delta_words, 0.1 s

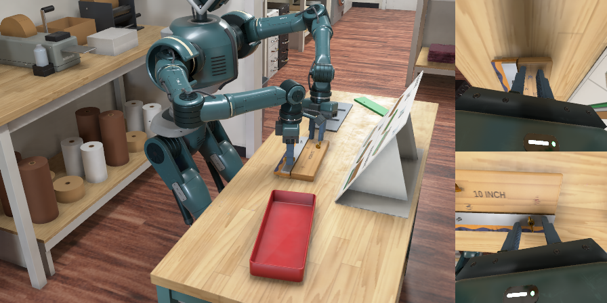R 169 713 1329, 0 100 0, -11 0 -99, 42. L 274 721 1484, -8 98 -20, 81 -5 -58, 22. Base. Camera 760, -1 46 89, 100 3 0

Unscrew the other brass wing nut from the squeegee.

R right 1 tipaway 0 close 40 L down 5 away 1 tipaway 0 open 1 B500500500
